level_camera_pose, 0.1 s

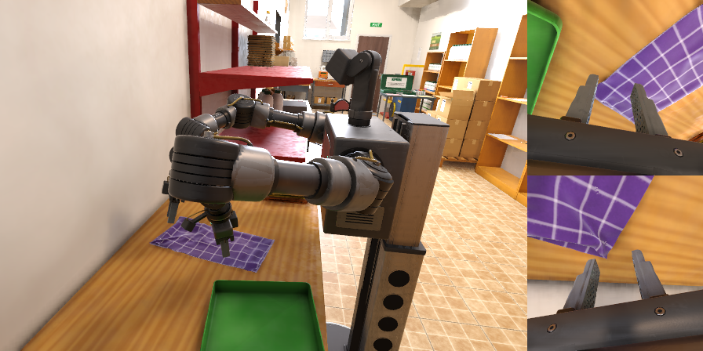R -281 506 912, -23 96 -15, 32 -7 -95, 40. L -91 512 761, 7 96 27, -32 -24 92, 40. Base. Camera 1414, 2 36 93, 100 -4 0
R430627478477596485532493405040 L477628440507596527468476592040 B500500500

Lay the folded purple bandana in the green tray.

R431627479478596485534493406040 L477628441507596527466477591040
